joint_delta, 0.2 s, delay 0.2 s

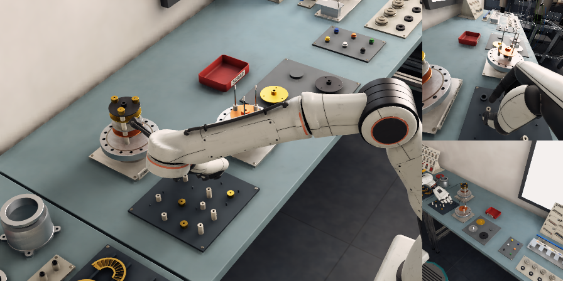R joints -26 22 88 -74 100 119, 660 86 38, 41 -11 -91, -27 -96 0, 11, tips 22 43 176, 22 89 178, 9 62 106, -14 57 93, -30 55 84. Torso joints 335. Base. Camera 3 968 1079, 41 -63 -66, -86 -51 -5

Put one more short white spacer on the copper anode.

R502504519509475525493t500504500i501494500m499500499r500500500l500500500 B500500500
